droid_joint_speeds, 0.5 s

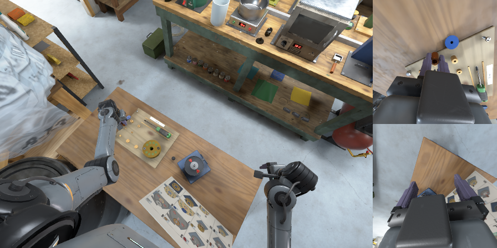R joints 1 16 -19 113 40 -114 40, 401 -245 252, 0 0 -100, -86 -52 0, 94. L joints 11 8 44 60 7 -73 -5, 362 551 35, 0 0 -100, 73 -69 0, 20. Torso joints 707. Base. Camera 210 27 965, 33 18 -93, 47 -88 0

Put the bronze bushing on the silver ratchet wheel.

[0.00, 0.00, 0.00, 0.00, 0.00, 0.00, 0.00, 0.00, -0.13, -0.12, -0.10, 0.41, 0.07, -0.23, 0.03, 1.00, 0.000, 0.000, 0.000, 0.000]
